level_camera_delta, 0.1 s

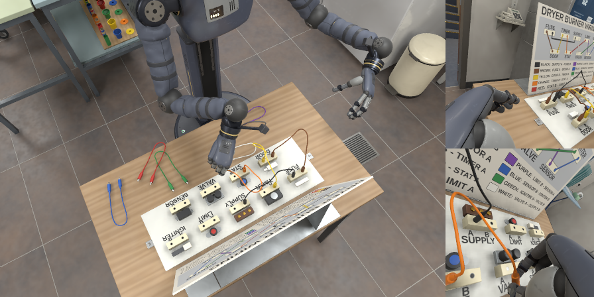R -48 1048 465, -23 97 -6, -21 -11 -97, 1, tips 16 36 124, 16 59 125, 7 45 62, -10 43 56, -22 41 51. L 380 991 690, -76 59 -27, -27 9 96, 96, tips 15 12 123, 21 -106 124, 4 -106 125, -13 -107 122, -28 -104 102. Camera 1131, -4 89 46, 100 4 0

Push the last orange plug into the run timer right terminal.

R508488495492500486499t501508498i501493498m500499500r500500500l501500500 L500500500
